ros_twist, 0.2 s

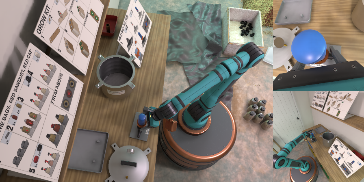R 341 387 81, 51 35 -78, 57 -82 0, 74. Base. Camera 136 876 1546, 20 -40 -89, -87 -49 2

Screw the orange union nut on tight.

twist: {linear: {x: 0.000, y: 0.001, z: 0.001}, angular: {x: 0.01, y: 0.01, z: 0.48}}
gripper: {position: 0.074}
cmd_vel: {linear: {x: 0.000, y: 0.000}, angular: {z: 0.00}}
